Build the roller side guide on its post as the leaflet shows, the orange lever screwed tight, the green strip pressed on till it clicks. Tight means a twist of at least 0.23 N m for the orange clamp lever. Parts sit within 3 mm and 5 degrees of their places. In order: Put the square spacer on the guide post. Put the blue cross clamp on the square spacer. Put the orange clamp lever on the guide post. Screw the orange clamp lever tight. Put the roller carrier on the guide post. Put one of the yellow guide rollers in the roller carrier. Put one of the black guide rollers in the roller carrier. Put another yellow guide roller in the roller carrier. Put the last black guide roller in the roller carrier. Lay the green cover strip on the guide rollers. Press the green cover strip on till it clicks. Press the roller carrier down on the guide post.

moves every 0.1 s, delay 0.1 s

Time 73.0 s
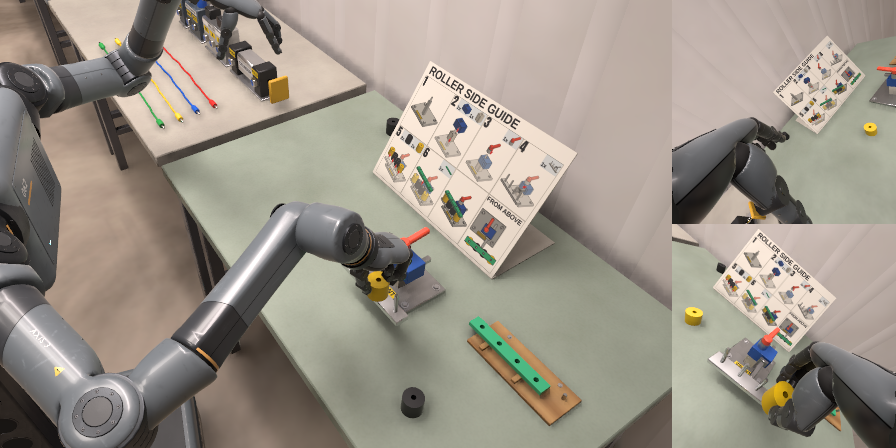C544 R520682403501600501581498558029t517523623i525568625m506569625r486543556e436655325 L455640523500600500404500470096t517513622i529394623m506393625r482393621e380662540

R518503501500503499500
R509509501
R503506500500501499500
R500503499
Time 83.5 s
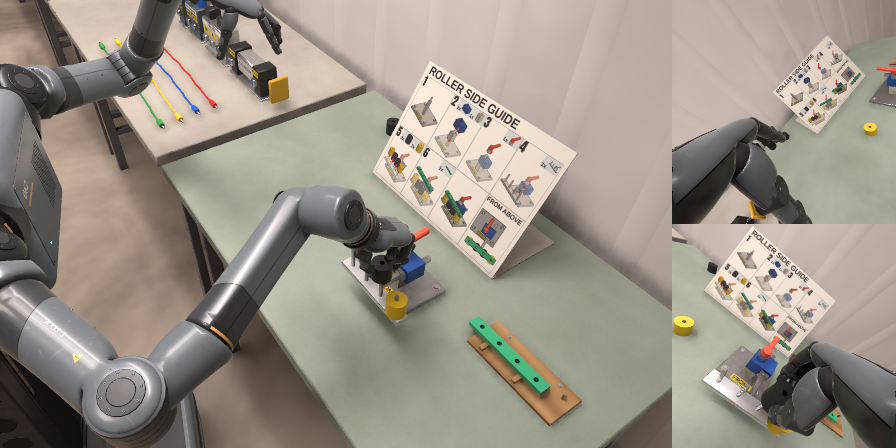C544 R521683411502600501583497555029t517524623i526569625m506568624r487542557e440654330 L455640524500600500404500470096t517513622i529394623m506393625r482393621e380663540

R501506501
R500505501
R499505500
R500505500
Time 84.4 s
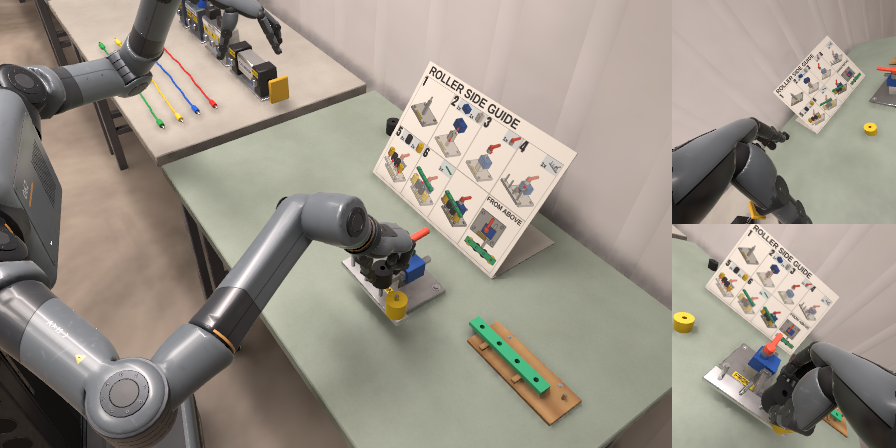C544 R521687411502600501583498555029t517524623i526569625m506568624r487542557e440656331 L455640523500600500404500470096t517513622i529394623m506393625r482393621e380663540

R499517500
R500520500
R501518500
R500514500
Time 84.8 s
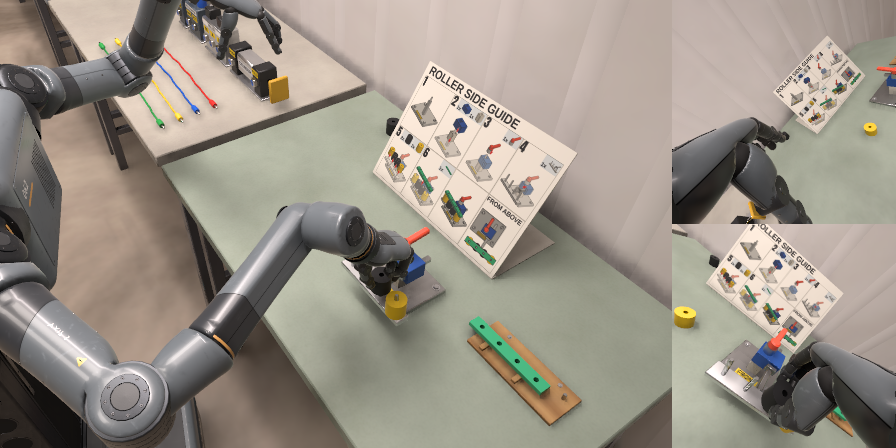C544 R521692411502600501583498555029t517524623i526569625m506568624r487542557e440658331 L455640523500600500404500470096t517513622i529394623m506393625r482393621e380663540

R499509500
R499504500
hold
hold
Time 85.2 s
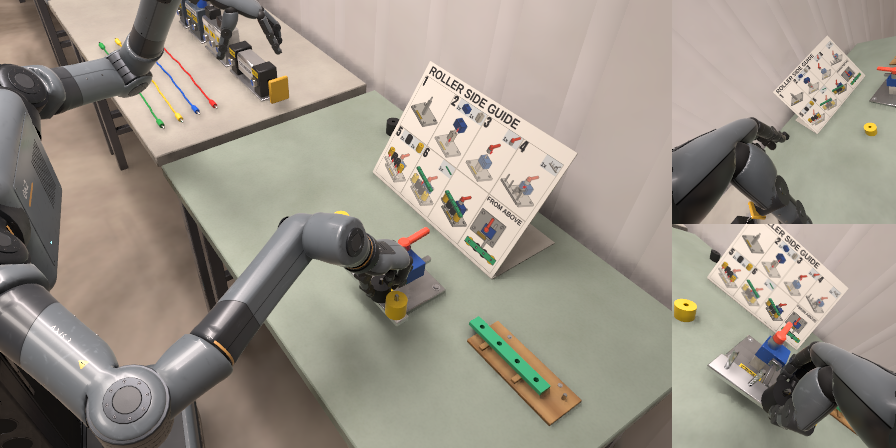C544 R521697411502600501583498555029t517524623i526569625m506568624r487542557e439660331 L455640523500600500404500470096t517513622i529394623m506393625r482393621e380663540

R500501500t501507499i500496499m500497499
Rt501500500i500499500m500499500
R500501500t500499500i500501500m500501500
R500500500t500499500i500502500m500502500
R500495500t500498500i500502500m500503500
R500487501t500498500i500503500m500503500
R498472507t500492500i501508500m500509500r500499503
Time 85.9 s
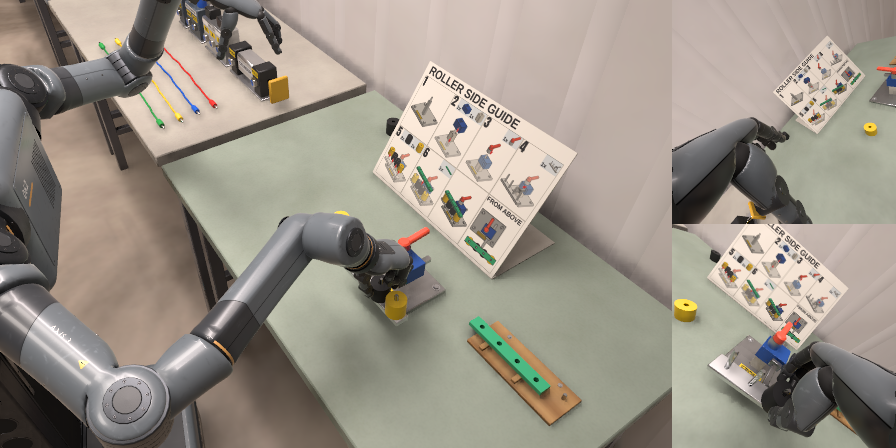C544 R521696411501600501583498555033t517521623i526572625m506570624r487542557e439660331 L455641523500600500404500470096t517513622i529394623m506393625r482393621e380663540

R495463515500499500500t500489500i501511500m500512500r500499505e509485508
R491473531500497500500i501509500m500510500r500499505e513490516
R488490545499495500500r500499506
R486500552499495501500
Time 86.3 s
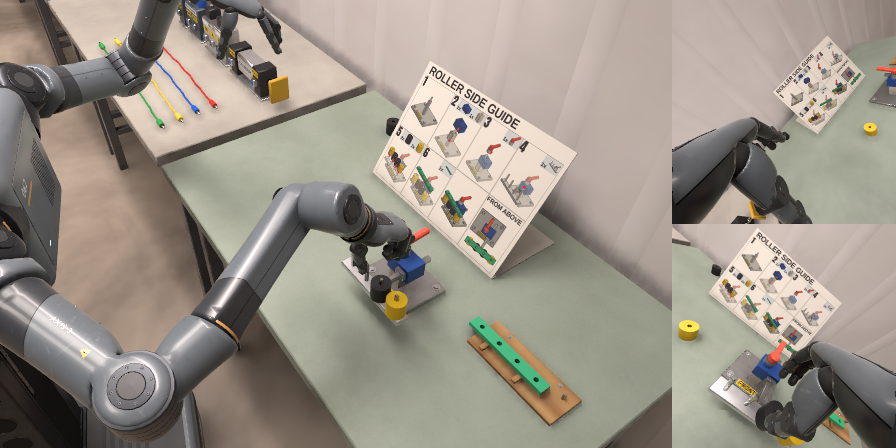C544 R519684418502600501582498557054t517511624i527582625m506582624r487541562e443655335 L455640523500600500404500470096t517513622i529394623m506393625r482393621e380663540

R486499552500495500500r500500503
R485500552500494500500
R485503551500495500500r500500501
R486509551500495500500
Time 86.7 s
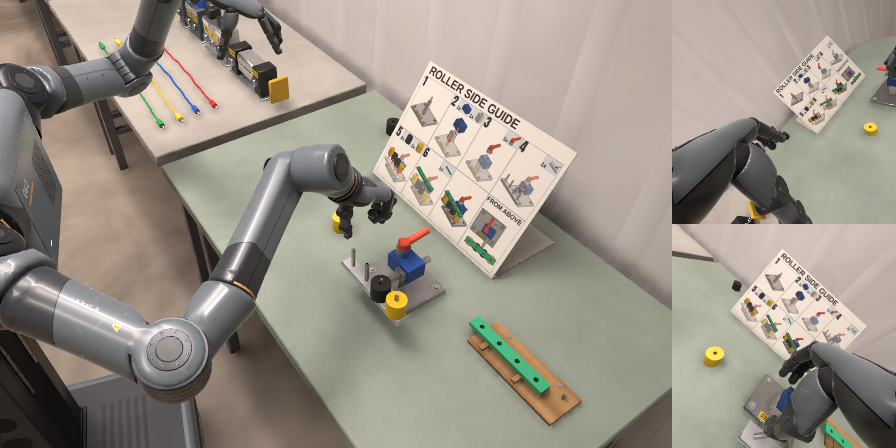C544 R513684441501600500577499563058t517509623i527584625m506584624r487540566e449658349 L455641524500600500405500470096t517513622i529394623m506393625r482393621e380663540

R487516550500495500500
R488523546500495500500e503507532
R488530540500495500500e500509528
R489535535501496500500e498512526
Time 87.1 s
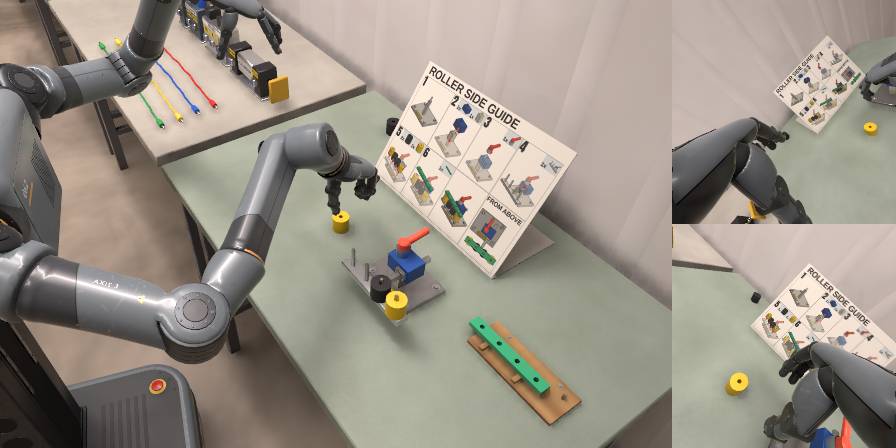C544 R507691463500600500573500569058t517509623i527584625m506584624r487540567e452660365 L455641524500600500405500470096t517513622i529394623m506393625r482393621e380663540

R492537530501497500500
R496533518500498500500
R498527507
R499515501
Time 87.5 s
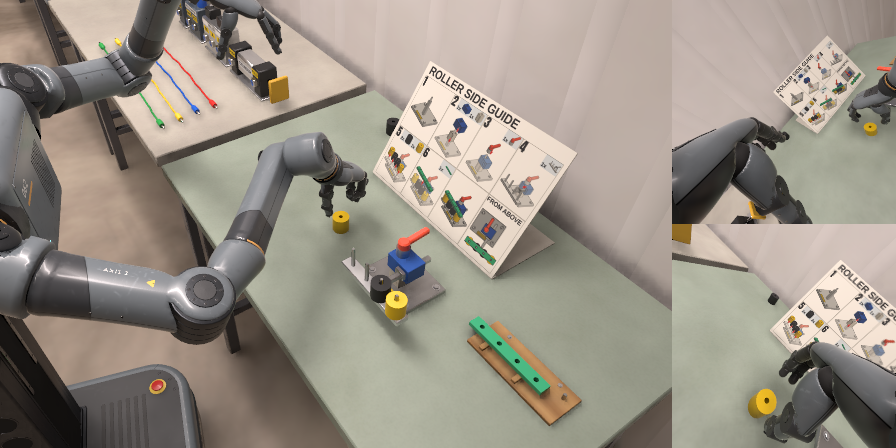C544 R503706475499600499569501572058t517509623i527584625m506584624r487540567e451665375 L455641524500600500405500470096t517513622i529394623m506393625r482393621e380663540

R500505499
hold
hold
R500505500
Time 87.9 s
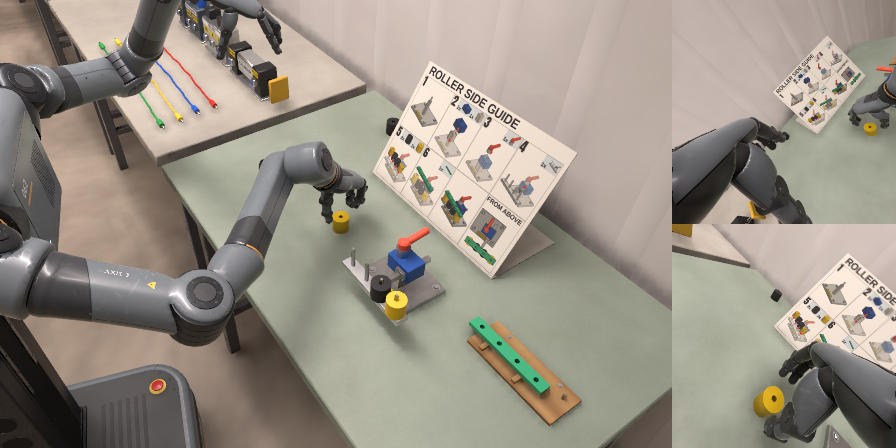C544 R503709475500600499569501572058t517509623i527584625m506584624r487540567e450667375 L455640523500600500404500470096t517513622i529394623m506393625r482393621e380663540

R499511500501499499500t500503500i500497500m500497500
R499514501t500504500i500498500m500498500
R500514501t500502500i500498500
R501510501t500506500i499494500m500494500
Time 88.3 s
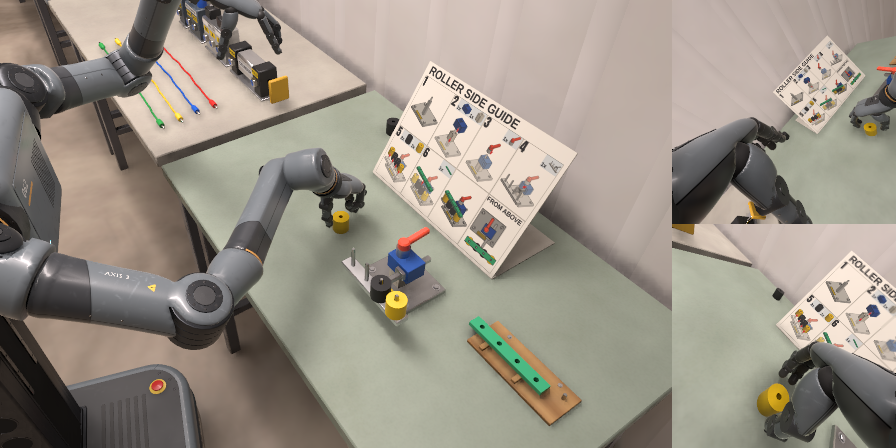C544 R503713476501600500568499573054t517511623i527582625m506582624r487540567e449669375 L455640523500600500404500470096t517513622i529394623m506393625r482393621e380663540

R501506500t500511500i499489500m500488500
R500503500t500511500i499488500m500488500
Rt500510500i499488500m500488500
Rt500509500i499495500m500495500
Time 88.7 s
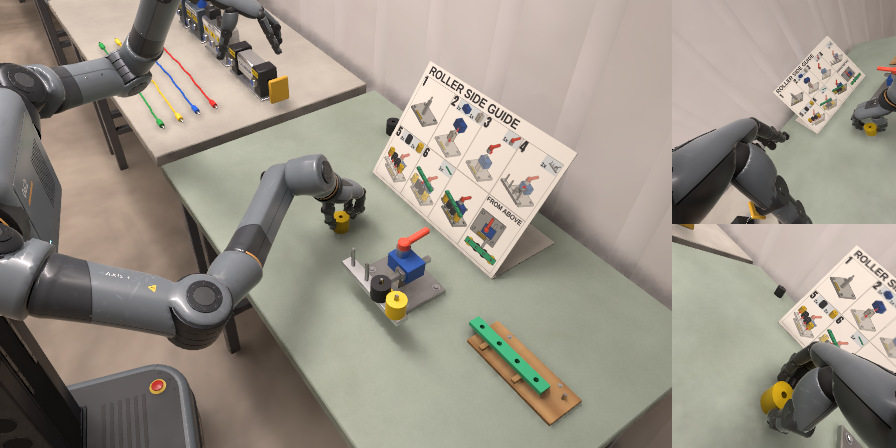C544 R503717476501600500568499573034t517521624i526572625m506571625r487540567e449670376 L455641524500600500404500470096t517513622i529394623m506393625r482393621e380663540

R500499499t500501499i500499499m500500499
R500498499t501506498i500497498m500499498r500500498
R500496500t502511497i500494498m500495498r500500497
R500492501t502512498r500500497
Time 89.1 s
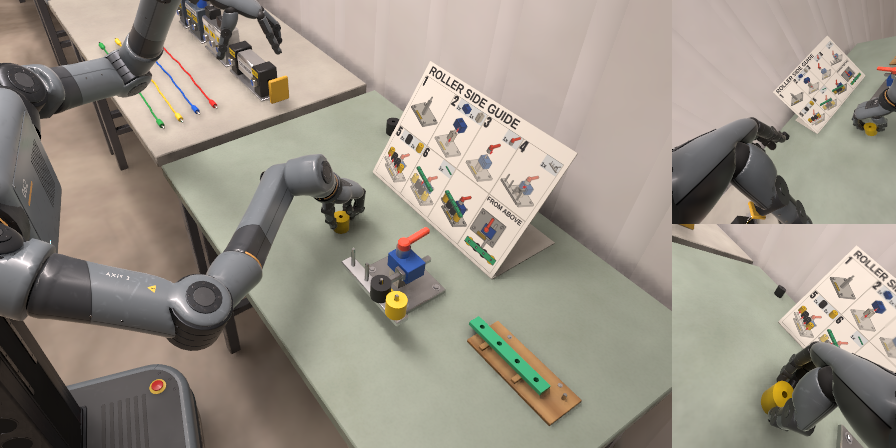C544 R503716476501600500568499573031t516522623i526570624m506569624r487540566e449670375 L455641524500600500404500470096t517513622i529394623m506393625r482393621e380663540

R500489500t501512498i499493499m500494499r500500497
R500486500t501512498i499492499r500500497
R501485500r500500497
R501490500t501510498i499494499r500500497
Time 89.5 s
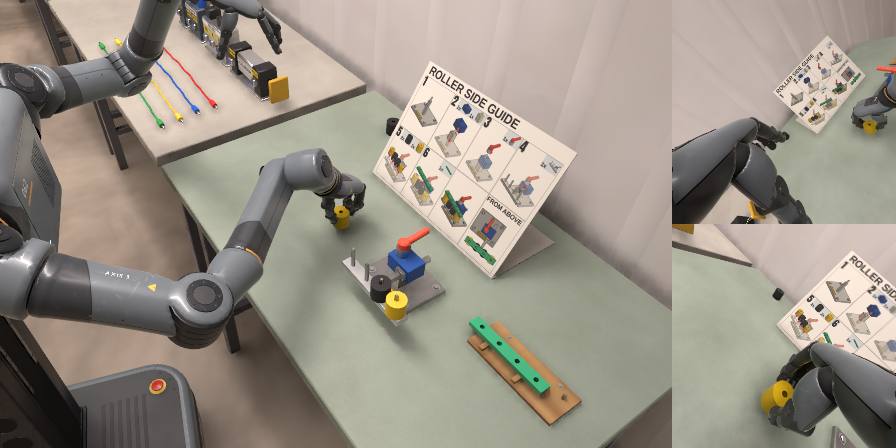C544 R503712476501600500568499573030t516523623i526569625m506568624r487540562e449669375 L455640524500600500404500470096t517513622i529394623m506393625r482393621e380663540

Rm500496499r500500497
R499500500
Rt501509499i500495499r500501498
hold
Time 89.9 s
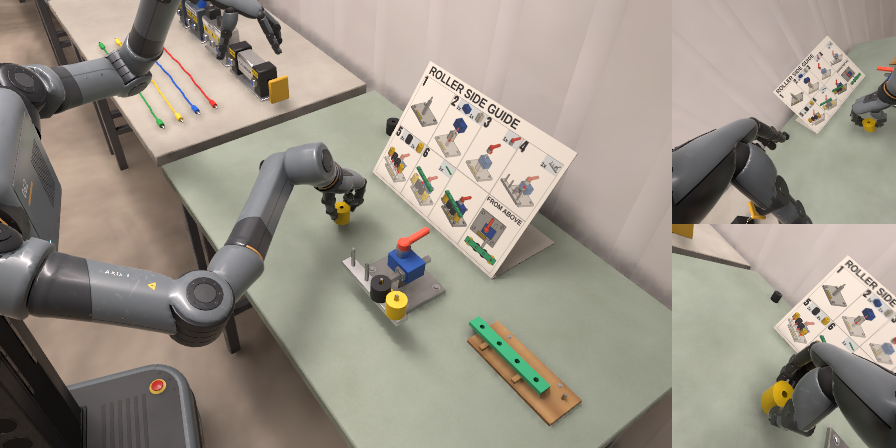C544 R504710476501600500568499573030t516522623i526569625m506568625r487540558e450668375 L455640524500600500404500470096t517513622i529394623m506393625r482393621e380663540

Rr500501499
R500492493500501500500r500501499
R501479480500503500500
R503470467501505500500e503489470
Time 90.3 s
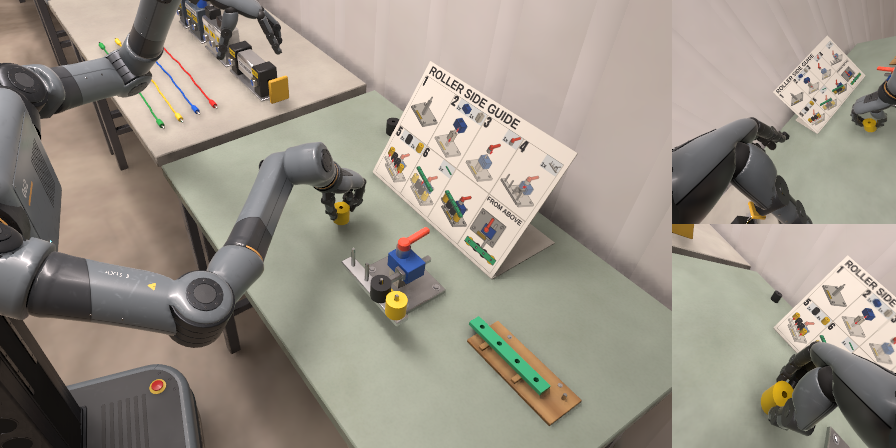C544 R504709475501600500569499573030t516522624i526569625m506568625r487542557e450667374 L455641524500600500404500470096t517513622i529394623m506393625r482393621e380663540

R504470460501506500500
R505472457500506500500t502511497i500494498r500501500
R505473457500506500500t502513497i499493498m500495498
R505473457501506500500
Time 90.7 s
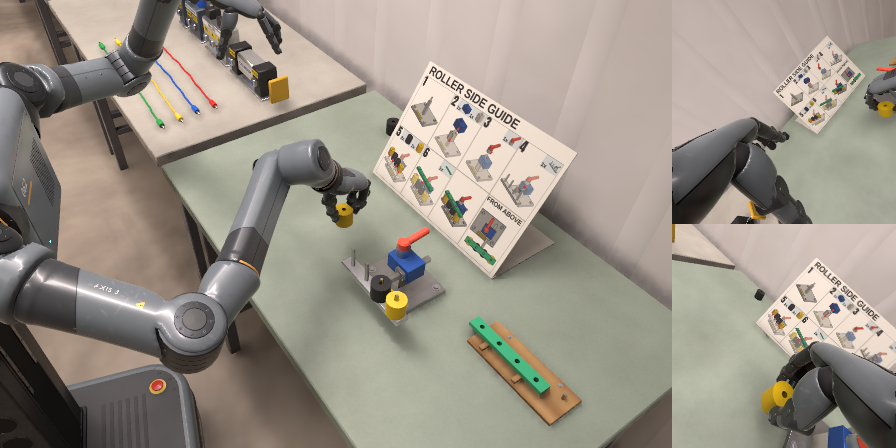C544 R505696459501600501574498567030t516522624i526569625m506568625r486542557e450663360 L455640523500600500404500470096t517513622i529394623m506393625r482393621e380663540

R504473457501506501500
R504473457500506501500
R504474457500506500500
R504484464500506500500e491488474
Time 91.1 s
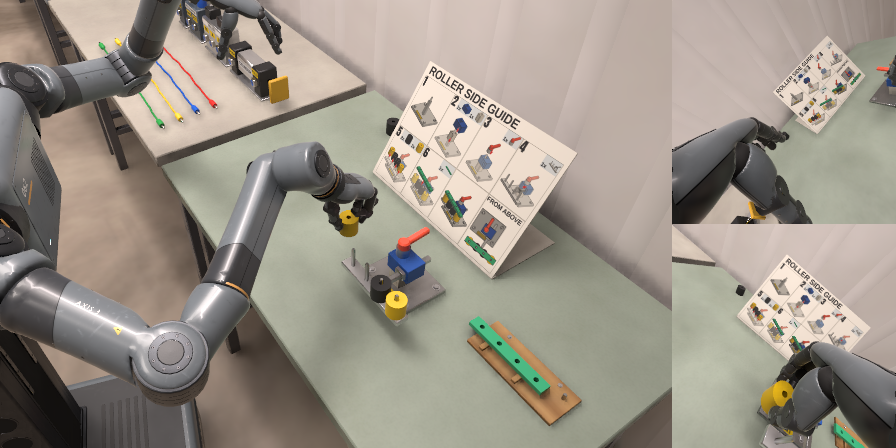C544 R507685441502600503580497560029t517523623i526569625m506568624r486543557e447659346 L455640523500600500404500470096t517513622i529394623m506393625r482393621e380663540

R503500476
R502509488t501510498i500494499
R501509496500501500500t501508498i500495499m500497499
R501505499500501500500
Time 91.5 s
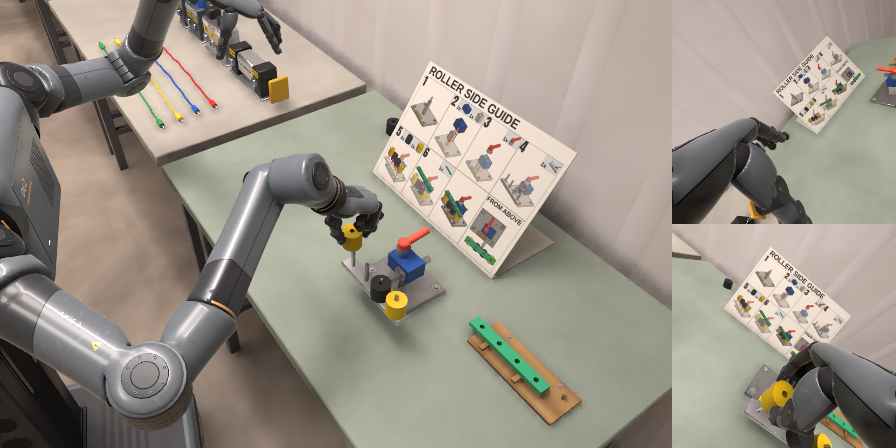C544 R508683430502600503583497555029t517523623i526569625m506568624r486543557e444657337 L455640523500600500404500470096t517513622i529394623m506393625r482393621e380662540

hold
hold
hold
R500499501499500500500
